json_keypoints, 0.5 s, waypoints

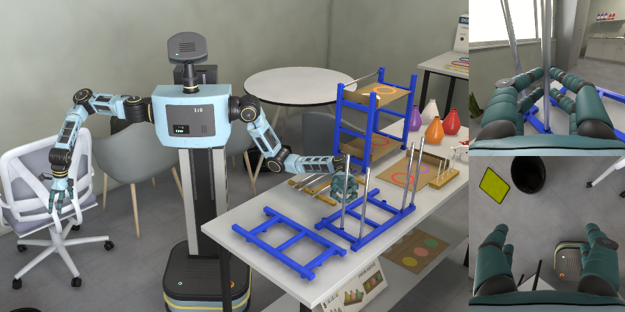R 252 -559 -6, 8 -15 -99, -100 0 -8, 112, tips 19 -66 131, 19 66 131, -19 66 131, -19 -66 131. L 451 580 168, 100 -10 -1, -10 -100 -1, 6, tips 19 10 130, 19 -12 130, -19 -12 131, -19 11 131. Base. Camera 1833 323 1063, -88 -8 -47, -7 100 -4
{"right": {"points": [242.1, -541.6, 112.3, 317.4, -559.5, -0.6, 186.2, -559.3, -11.3], "thumb": [18.6, -65.9, 131.1], "index": [18.6, 65.9, 131.1], "middle": [-18.6, 65.8, 131.2], "ring": [-18.6, -65.7, 131.2]}, "left": {"points": [331.1, 592.3, 169.1, 449.2, 567.3, 168.2, 451.8, 593.5, 168.5], "thumb": [18.7, 10.4, 130.4], "index": [18.6, -12.1, 130.4], "middle": [-18.6, -11.6, 130.8], "ring": [-18.6, 10.8, 130.8]}, "base": [0.0, 0.0, 0.000]}

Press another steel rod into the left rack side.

{"right": {"points": [242.0, -541.5, 112.4, 317.3, -559.5, -0.5, 186.1, -559.2, -11.3], "thumb": [18.6, -65.8, 131.2], "index": [18.6, 65.7, 131.2], "middle": [-18.6, 65.7, 131.2]}, "left": {"points": [330.7, 593.0, 155.1, 449.1, 571.2, 154.1, 451.1, 591.1, 154.4], "thumb": [18.7, 3.2, 127.3], "index": [18.6, 1.1, 124.7], "middle": [-18.6, 2.6, 124.6], "ring": [-18.6, -2.2, 124.7]}}
